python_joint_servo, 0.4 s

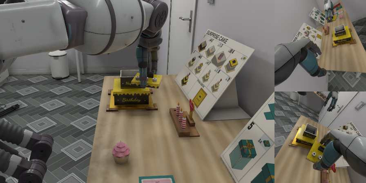R joints -22 111 65 117 118 -56 -28, 636 -243 950, 0 -1 -100, 36 93 -1, 87, tips 22 4 153, 30 112 155, 6 112 155. L joints 99 49 -31 104 94 -95 -21, 716 240 1004, 0 0 -100, -37 93 0, 68, tips 22 -14 153, 30 -102 155, 6 -102 154. Torso joints 272. Base. Camera 487 -1012 1239, 14 91 -40, 99 -15 0
right.servo_j([-0.388, 1.931, 1.142, 2.047, 2.057, -0.981, -0.494])
right.gripper.move(0.087)
right.move_thumb(0.022, 0.004, 0.153)
right.move_index(0.030, 0.112, 0.155)
right.move_middle(0.006, 0.112, 0.155)
left.servo_j([1.725, 0.847, -0.545, 1.807, 1.635, -1.657, -0.361])
left.gripper.move(0.068)
left.move_thumb(0.022, -0.014, 0.153)
left.move_index(0.030, -0.102, 0.155)
left.move_middle(0.006, -0.102, 0.154)
torso.move(0.272)
base.move(0.000, 0.000, 0.000)

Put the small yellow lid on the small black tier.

right.servo_j([-0.316, 1.959, 1.081, 2.159, 1.830, -0.881, -0.056])
right.gripper.move(0.073)
right.move_thumb(0.022, 0.018, 0.153)
right.move_index(0.030, 0.105, 0.155)
right.move_middle(0.006, 0.106, 0.154)
left.move_thumb(0.021, -0.014, 0.153)
